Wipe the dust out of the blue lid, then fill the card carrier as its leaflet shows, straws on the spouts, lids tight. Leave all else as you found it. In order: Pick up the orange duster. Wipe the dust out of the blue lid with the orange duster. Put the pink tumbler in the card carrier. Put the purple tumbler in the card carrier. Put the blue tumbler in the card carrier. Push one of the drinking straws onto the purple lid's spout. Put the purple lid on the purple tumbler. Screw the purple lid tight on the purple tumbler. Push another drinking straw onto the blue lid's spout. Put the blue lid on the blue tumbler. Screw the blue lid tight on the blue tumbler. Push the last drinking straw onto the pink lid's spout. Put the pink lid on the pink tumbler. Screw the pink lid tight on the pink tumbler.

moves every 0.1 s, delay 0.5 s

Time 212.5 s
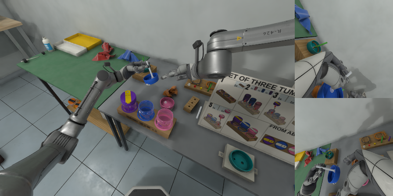C549 R525589366415548524548549573101t509492634i526610636m507609635r489544571e621512301 L500592389596475484479480404003t517460634i526441636m508441637r489454560e415620291

R498492503495505518500 L495482503492497490500t498481493
R498492504495504517500 L496482502492498489500t498481492
R499492504496504517500 L496482502493498489500t497481492
R498492503496505518500 L496482502493497490500t497481493
R498493503495505518500 L496482502492497490500t497481493
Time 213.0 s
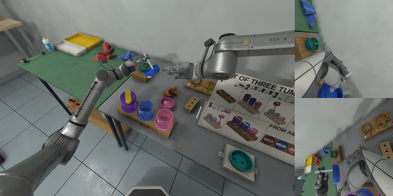C549 R524584369406518529533571563101t509492634i526610636m507609635r489544571e628521297 L497582392589455494479469407003t517460634i526441636m508441637r489454560e416621290

R497492503495505518500 L497482502492498490500t497481493
R497492503496505518500 L496482502492498489500t497480492
R497492504496505517500 L496482502493497490500t497480492
R495492505496504516500e500529501 L497484502493497491500t497480492
R491491506497503513500 L497486501494498492500t497481493e514502501
